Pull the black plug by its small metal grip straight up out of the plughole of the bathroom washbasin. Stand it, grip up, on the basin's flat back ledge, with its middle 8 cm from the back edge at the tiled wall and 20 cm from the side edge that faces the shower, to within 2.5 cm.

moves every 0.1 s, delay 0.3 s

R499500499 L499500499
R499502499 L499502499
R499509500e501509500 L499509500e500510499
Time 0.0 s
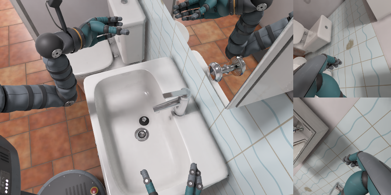C560 R513629278492503600598483508096t515488623i521606624m504606625r487607622l472604602e442677229 L480611380597515521526460412096t515512623i521394624m504394625r487393622l472396602e428659348

R499517500e501518501 L498517500e500518500
R499522500e500521501 L499522500e499522500
R499522499e500520500 L499521499e498522499
R499519499e501519500 L499518499e501519500
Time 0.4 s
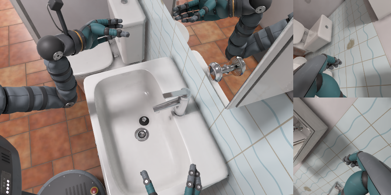C560 R513634278492503600598483508096t515488623i521606624m504606625r487607622l472604602e442681228 L480616380597515521526460412096t515512623i521394624m504394625r487393622l472396602e428664347

R499511499e504515501 L499511499e503513501
Re504506501
hold
hold
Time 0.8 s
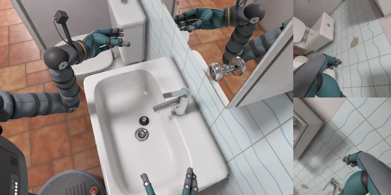C560 R513642278492503600598483508096t515488623i521606624m504606625r487607622l472604602e441688228 L480623380597515521526460412096t515512623i521394624m504394625r487393622l472396602e427671347

hold
hold
R499500500
Ri498500500m500488501r500494501l500499500
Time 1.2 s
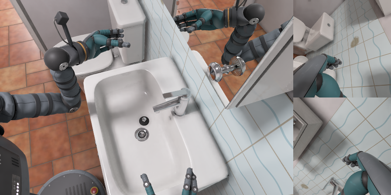C560 R513642278492503600598483508096t515488623i521606624m504606625r487607622l472604602e442690229 L480623380597515521526460412096t515512623i521394624m504394625r487393622l472396602e428672348

Ri496500500m500457488r500467498l502482507
Ri495500500m502441464r502438474l505451500
Rm502455454r502444453l507437475
Ri498500500m502480465r503468451l505456455
Rl503483458
Rm500498493r500499491l500499479
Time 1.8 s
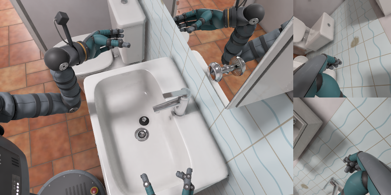C560 R513642278492503600598483508081t515488623i517606624m504564613r487571618l474583609e442690229 L480623380597515521526460412096t515512623i521394624m504394625r487393622l472396602e428672348

Rm500499495r501500498l501500496
R499503503499500500500t500505501i500495501r500501496l501501498e500500495
R498511511496498499500t500510501i500490501r500501496e499500486
R497520519493497499500t500512501i500489501e499499480
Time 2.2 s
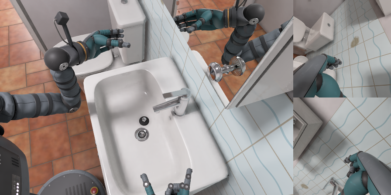C560 R513642278492503600598483508072t515488623i516605624m506544578r490539570l478538562e442690229 L480623380597515521526460412096t515512623i521394624m504394625r487393622l472396602e428672348

R496526525491497500500t500513500i500487500l500500499e501498481
R496530529489496500500t500513500i500487500e503497487
R496533532488496499500t500513500i500487500e505498499
R496534534487496499500t500514500i500487500e505499509
